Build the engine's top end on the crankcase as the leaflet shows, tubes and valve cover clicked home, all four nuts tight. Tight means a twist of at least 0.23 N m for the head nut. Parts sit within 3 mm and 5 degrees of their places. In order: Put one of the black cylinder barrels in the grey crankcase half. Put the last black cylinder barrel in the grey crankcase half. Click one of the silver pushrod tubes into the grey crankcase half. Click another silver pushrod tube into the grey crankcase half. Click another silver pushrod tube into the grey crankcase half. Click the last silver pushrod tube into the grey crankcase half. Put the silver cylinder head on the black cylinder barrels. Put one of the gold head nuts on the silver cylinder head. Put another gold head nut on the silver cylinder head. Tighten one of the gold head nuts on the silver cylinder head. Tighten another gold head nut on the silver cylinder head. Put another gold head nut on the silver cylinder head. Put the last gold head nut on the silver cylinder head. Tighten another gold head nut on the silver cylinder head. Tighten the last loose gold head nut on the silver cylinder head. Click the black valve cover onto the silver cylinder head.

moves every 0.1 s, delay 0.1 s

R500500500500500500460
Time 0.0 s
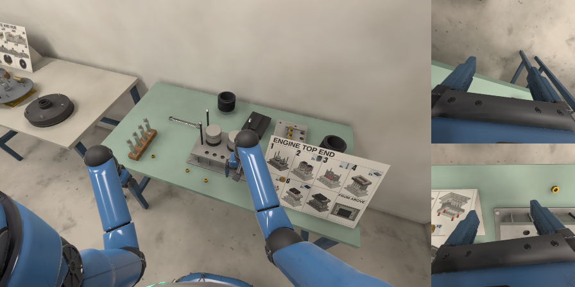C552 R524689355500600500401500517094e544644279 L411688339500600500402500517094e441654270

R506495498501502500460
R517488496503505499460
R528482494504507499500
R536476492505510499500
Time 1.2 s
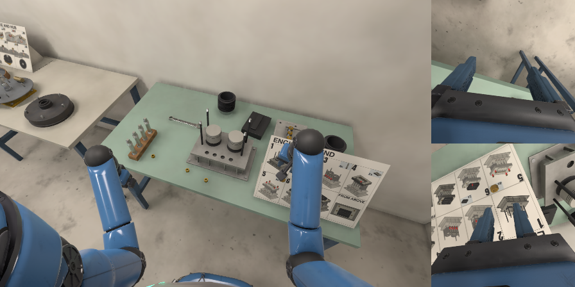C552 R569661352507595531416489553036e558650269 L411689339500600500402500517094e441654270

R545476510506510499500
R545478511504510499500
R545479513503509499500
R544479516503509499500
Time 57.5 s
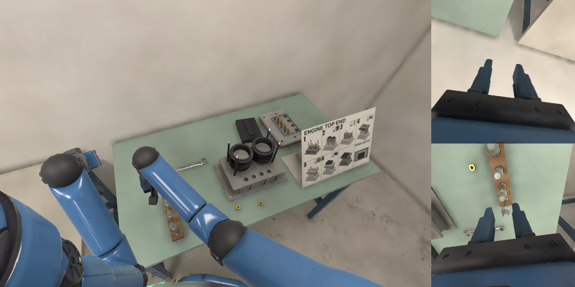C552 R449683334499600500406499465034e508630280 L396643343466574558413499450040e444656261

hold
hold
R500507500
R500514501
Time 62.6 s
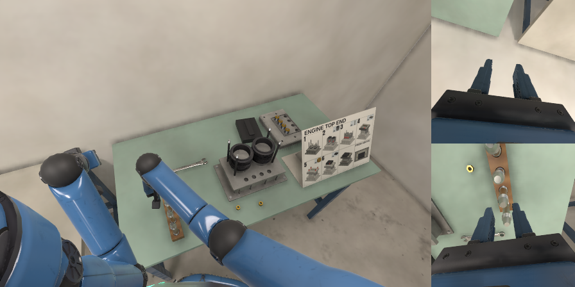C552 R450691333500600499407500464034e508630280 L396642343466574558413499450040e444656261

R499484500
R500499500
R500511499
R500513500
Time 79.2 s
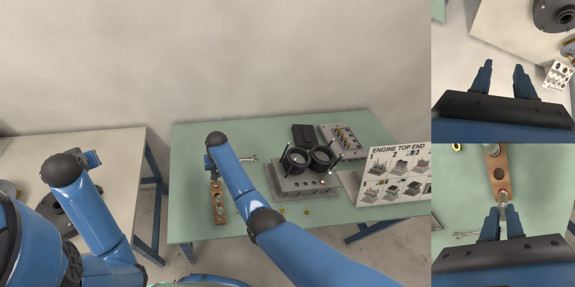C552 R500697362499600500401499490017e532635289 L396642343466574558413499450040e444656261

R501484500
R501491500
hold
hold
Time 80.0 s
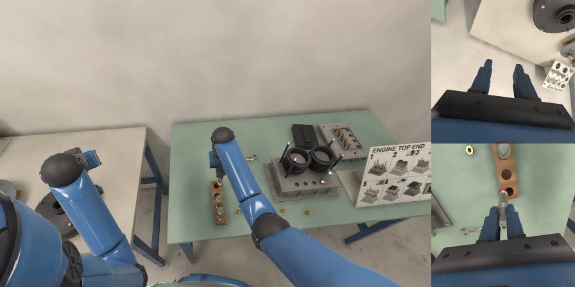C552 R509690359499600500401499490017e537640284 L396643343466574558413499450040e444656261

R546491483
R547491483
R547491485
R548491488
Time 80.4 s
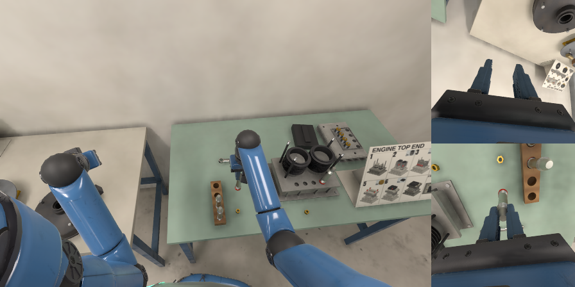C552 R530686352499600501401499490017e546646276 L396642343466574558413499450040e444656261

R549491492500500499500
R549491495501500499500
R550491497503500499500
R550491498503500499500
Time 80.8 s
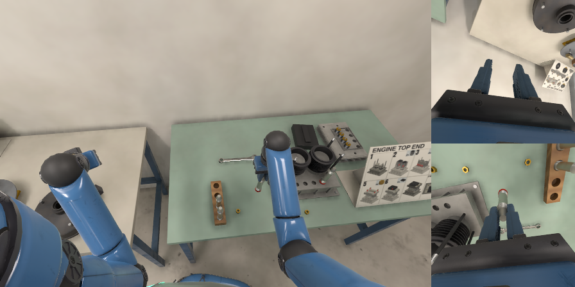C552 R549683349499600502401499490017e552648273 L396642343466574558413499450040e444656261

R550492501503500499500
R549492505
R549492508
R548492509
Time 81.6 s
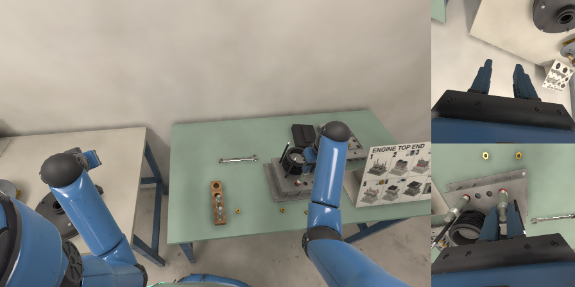C552 R595676356499600502401500489017e570642283 L396642343466574558413499450040e444656261

R544494509498500500500
R538496508
R523505505
R508513502
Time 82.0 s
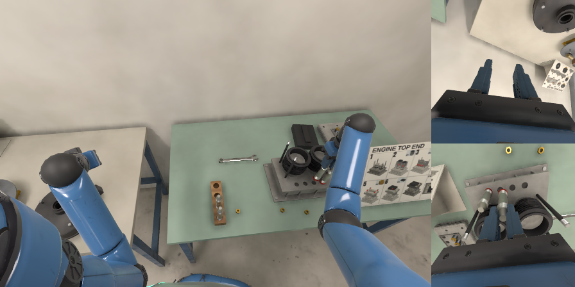C552 R610675359499600500401499489017e578636288 L396642343466574558413499450040e444656261

R500515500
R498512500
R498507500
hold
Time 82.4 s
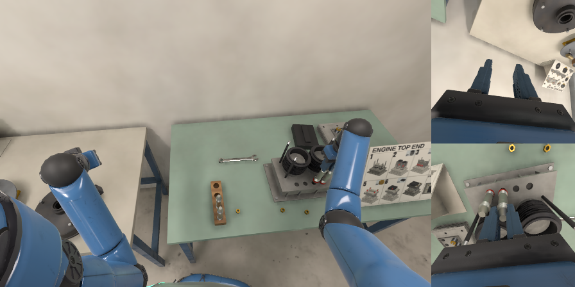C552 R611681359499600500401500489017e578636288 L396642343466574558413499450040e444656261

hold
hold
R501503500
R502506500500500501500
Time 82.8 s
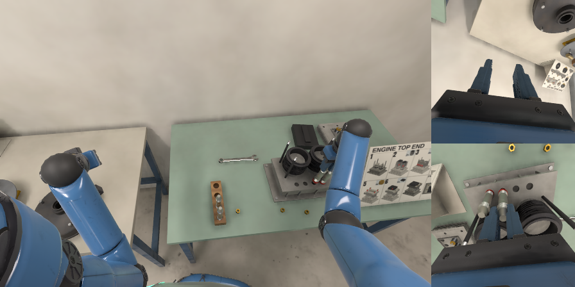C552 R611682359499600501401500489017e578636288 L396642343466574558413499450040e444656261

R501508500
R500508501
R500508500
R500507500
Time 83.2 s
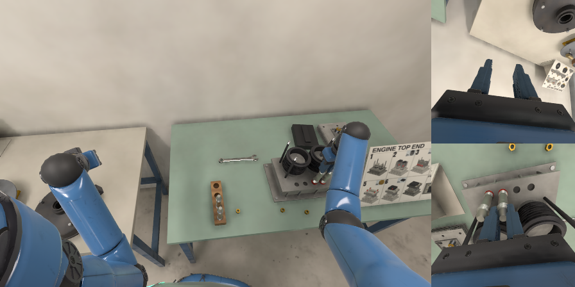C552 R611685360499600500401499489017e578636288 L396642343466574558413499450040e444656261

R500507500
R500507500
hold
R501507500
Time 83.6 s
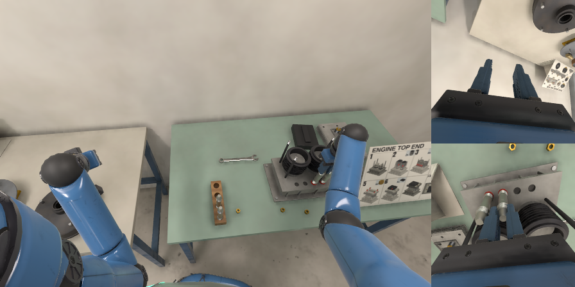C552 R612687360499600501401499489017e579636289 L396642344466574558413499450040e445656262

hold
hold
R501502500
R501497500
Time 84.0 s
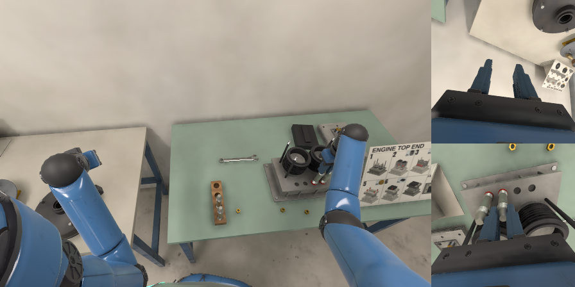C552 R611687360499600501401499489017e579636288 L396642344466574558413499450040e444656262

hold
R501496500
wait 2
R501496501500500500514
R501496501500500500511
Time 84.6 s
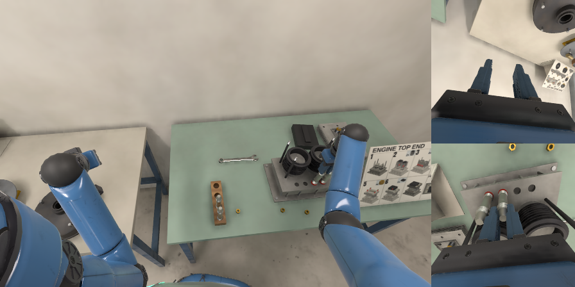C552 R611686359499600500401499489017e578636287 L396642343466574558413499450040e444656261

hold
hold
hold
hold
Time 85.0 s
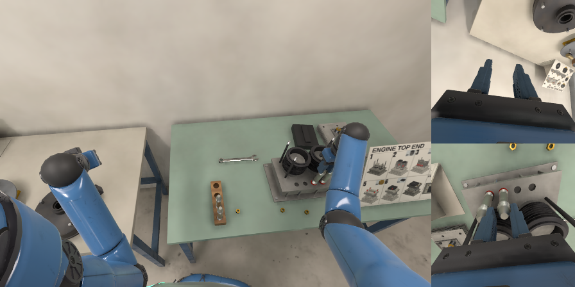C552 R611686360499600500401499489028e578636288 L396642343466574558413499450040e444656261

hold
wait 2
R498488499
R494478498500500500506
R478482495
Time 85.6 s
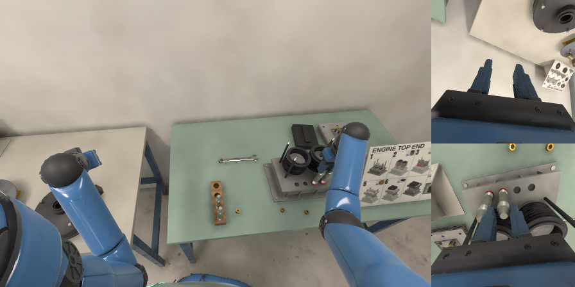C552 R611682360499600501401499489028e578636288 L396642343466574558413499450040e444656261

R461492491
R452499489
R450501490500500500500
R449503490501500500500
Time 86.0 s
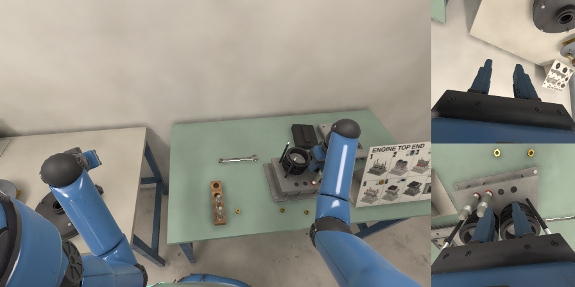C552 R594679356499600501401499489034e569642282 L396642343466574558414499450040e444656261

R450503490502500500500
R452503490502500500500
R452502490502500500500
R451502490502500501500
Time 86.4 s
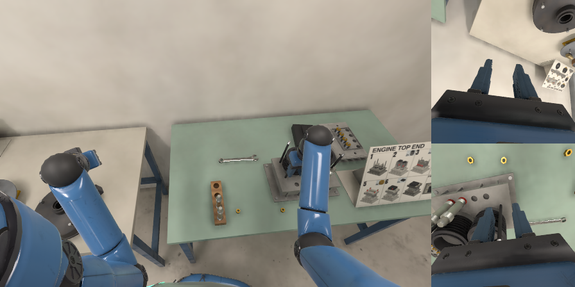C552 R572680352500600504401501489034e559648274 L396642343466574558414499450040e444656261

R449503490502500501500
R449503489
R450503489500500501500
R451503489
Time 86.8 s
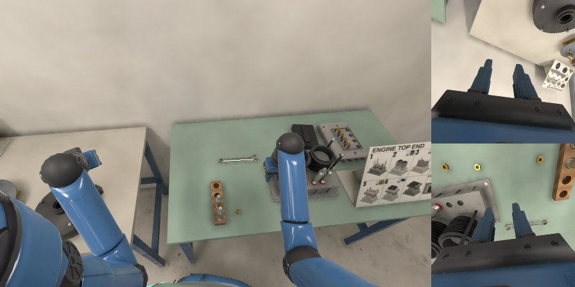C552 R550681347500600506401500489034e552650269 L396642343466574558414499450040e444656261

R451503490499500501500
R451504490
R451503490498500501500
R451503490
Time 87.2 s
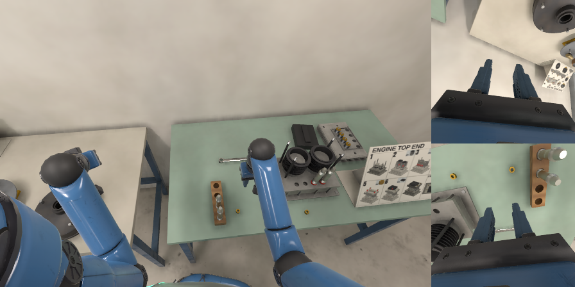C552 R528683342499600505401500490034e546650267 L396642343466574558414499450040e444656261

R452502490498500501500
R454503490497500500500
R460504491497499499500
R476509495
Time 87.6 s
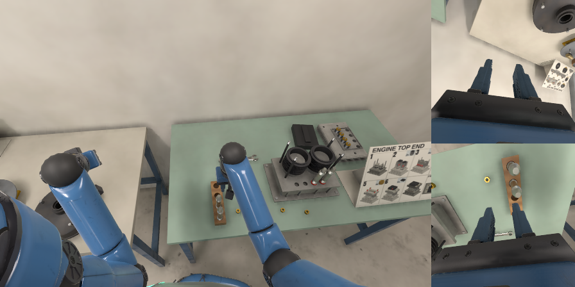C552 R507684338500600501401500489034e538648269 L396642343466574558414499450040e444656261

R492515498
R500516500
R501513500
R501507500
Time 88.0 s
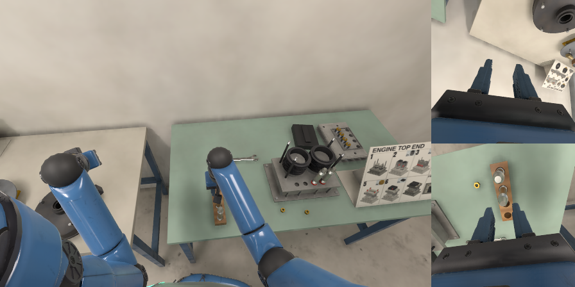C552 R503690337500600500401500489034e538649268 L396642343466574558413499450040e444656261

hold
R500500500
hold
R500501500
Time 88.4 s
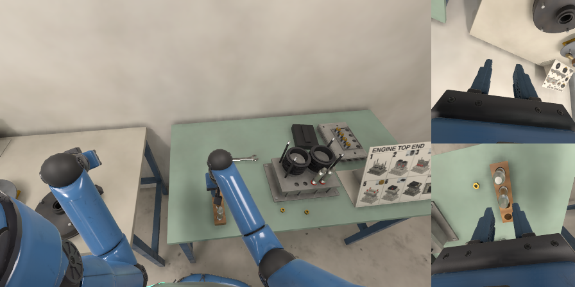C552 R503692337500600500401500489034e538649268 L396642343466574558413499450040e444656261

R500509501499501500500
R499517501
R499520501
R500519500500500501500
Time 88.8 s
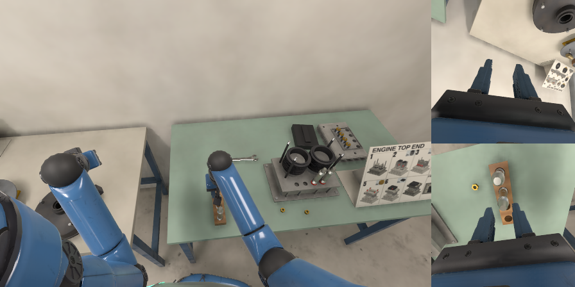C552 R502697338500600499401500490034e538649268 L396642343466574558413499450040e444656261

R500515500
R500511500
R500505500
hold
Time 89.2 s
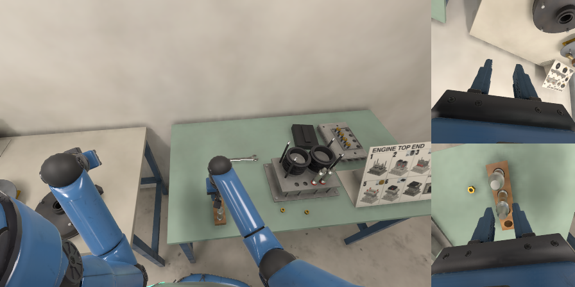C552 R503703338499600499401499490034e539649268 L396642343466574558413499450040e444656261

R500500500
R500500500500500500466
hold
hold
hold
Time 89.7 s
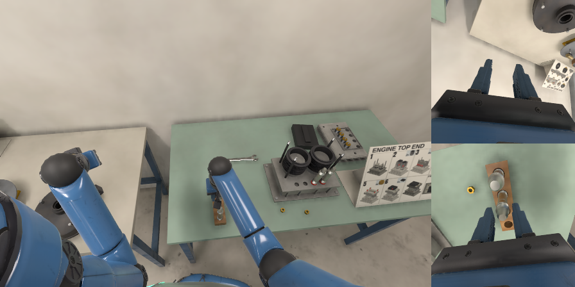C552 R503703338499600499401499490023e539649267 L396642343466574558413499450040e444656261

hold
hold
hold
hold
R500495500
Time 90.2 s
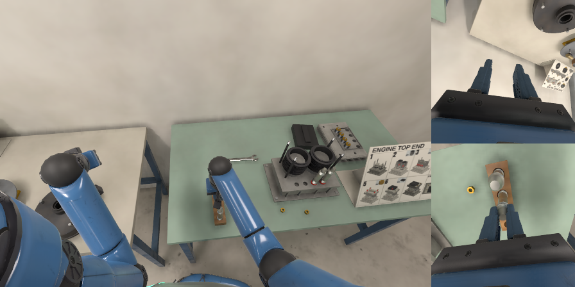C552 R502703338499600499401499490017e539649268 L396642343466574558413499450040e444656261

R500489500
R500483500
R500480500
R500482500
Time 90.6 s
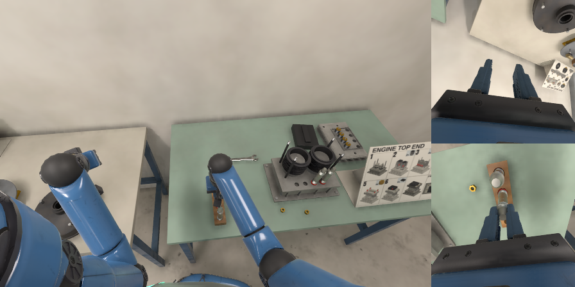C552 R503696338499600499401499490017e538649268 L396642343466574558413499450040e444656261

R500485500
R500491500
hold
hold
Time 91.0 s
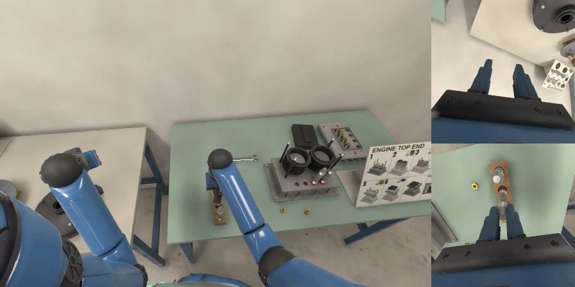C552 R502692338499600499401499490017e538648269 L396642343466574558413499450040e444656261

R514498502
R528494505
R540491508
R548490510
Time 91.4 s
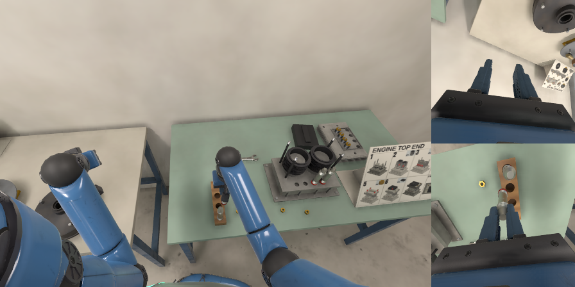C552 R513690340499600499401499490017e542649268 L396642343466574558413499450040e444656261

R552490511
R552490511
R552490511502500499500
R552490511503500499500
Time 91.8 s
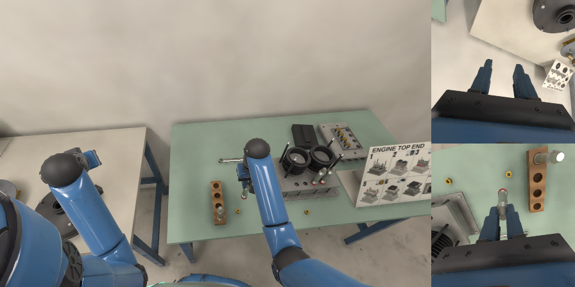C552 R536686345499600501401499490017e549649269 L396642343466574558413499450040e444656261

R551491511503500499500
R551490512503500499500
R552490512
R552490512502500499500
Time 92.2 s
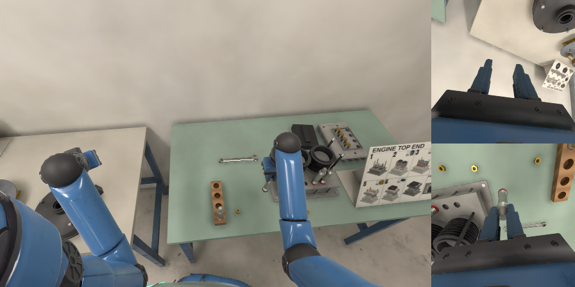C552 R559682350499600504401500490017e556648273 L396642343466574558413499450040e444656261

R552490512
R551491511
R551490510499500499500
R551489510
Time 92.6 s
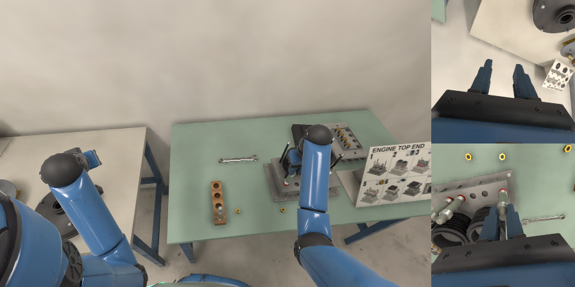C552 R579678355499600505401500490017e562646277 L396642343466574558413499450040e444656261

R549489510498500500500
R544492509497500500500
R528502505497500500500
R511513501498500500500
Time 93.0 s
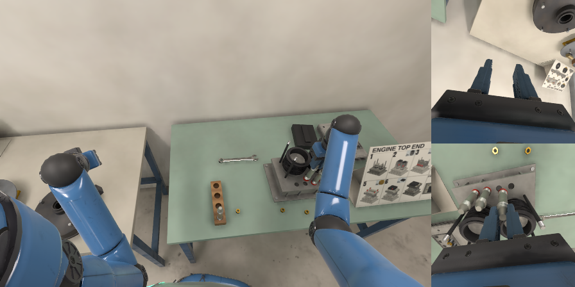C552 R599675359499600501401499489017e572639286 L396642343466574558413499450040e444656261

R502516500
R500513500
R499507500500500500500
hold
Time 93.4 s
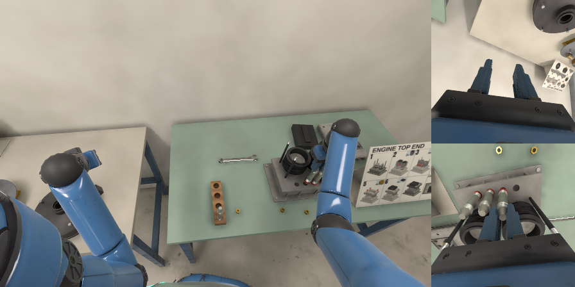C552 R601681359499600500401499489017e574639286 L396642343466574558413499450040e444656261

hold
hold
hold
R500503500
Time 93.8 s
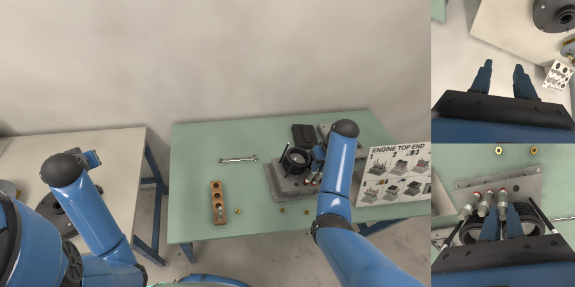C552 R601681359499600500401499489017e573639286 L396642343466574558413499450040e444656261

R500507499
R500508499
R500508500
R500508500
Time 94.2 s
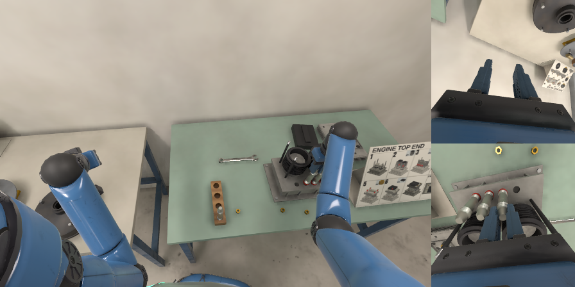C552 R601685359499600500401499489017e573639286 L396642343466574558413499450040e444656261

R500508500
R500507500
R500508500
hold
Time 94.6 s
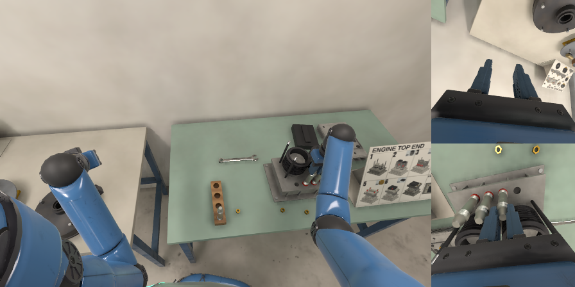C552 R601687359499600500401499489017e574639286 L396642343466574558413499450040e444656262

hold
hold
R500502499
R500498499
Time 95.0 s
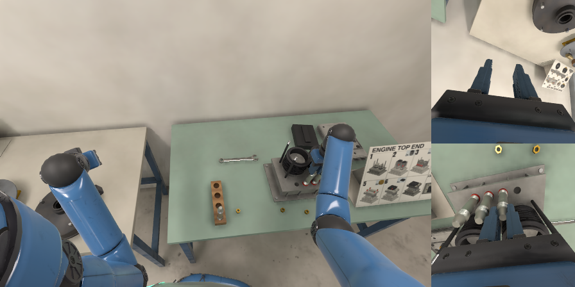C552 R601687359499600500401499489017e573639286 L396642343466574558413499450040e444656262

R500497499
hold
hold
R500497500499500500514
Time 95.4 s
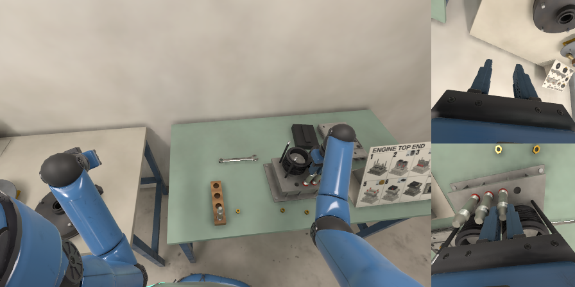C552 R601686359499600500401499489017e573639285 L396642343466574558413499450040e444656261

R500497500499500500511
hold
hold
hold
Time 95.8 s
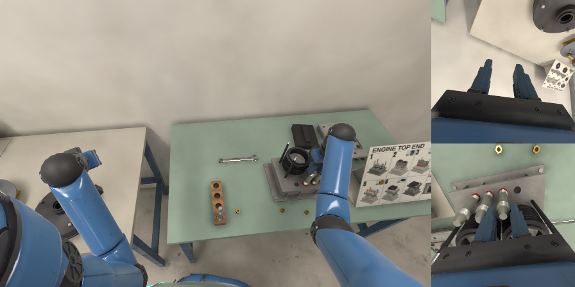C552 R601686359499600500401499489028e573639286 L396642343466574558413499450040e444656261

R499500499
hold
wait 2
R499487499
R495477497500500500506
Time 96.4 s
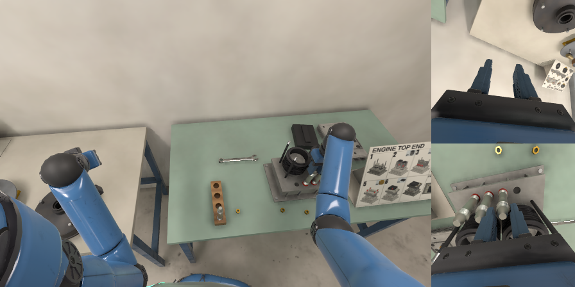C552 R601685359499600499401499489028e573639286 L396642343466574558413499450040e444656261

R478482492501500500500
R461493486501500500500
R452500484502500500500
R450503484504500499500
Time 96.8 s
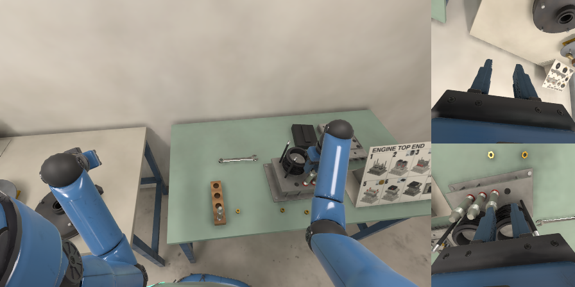C552 R589679355500600501401500489034e566644280 L396642343466574558414499450040e444656261

R450503484504500499500
R451503484504500500500
R452503484503500501500
R451503484502500502500
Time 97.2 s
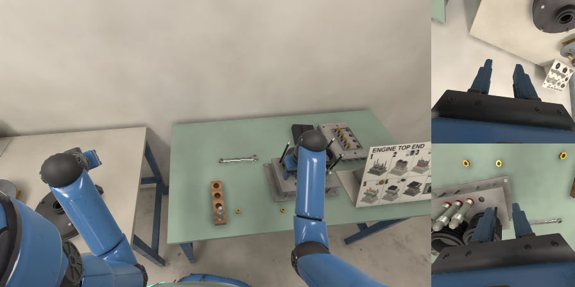C552 R567680348501600507401502489034e557650268 L396642343466574558414499450040e444656261

R451503484
R451504484500500502500
R451503483
R451502483
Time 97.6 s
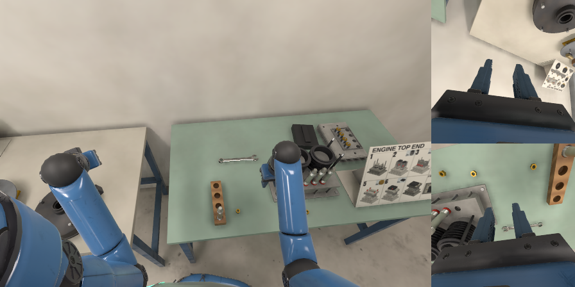C552 R545682341499600509401500490034e552653261 L396642343466574558414499450040e444656261

R451503483499500502500
R451503484
R451503483499500501500
R451504482498500501500
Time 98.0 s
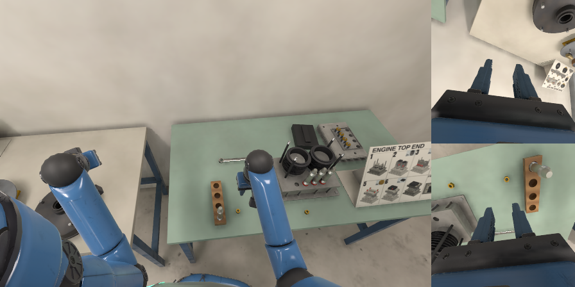C552 R526683334498600508401499490034e548653258 L396642343466574558414499450040e444656261

R454504483497500501500
R459504486497500500500
R475510491497500499500
R491515496496499499500
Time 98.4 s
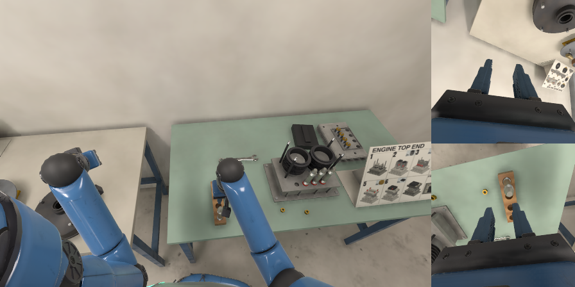C552 R505685326498600505401499490034e542652258 L396642343466574558414499450040e444656261

R500516499496499499500
R501513500
R500508500
hold
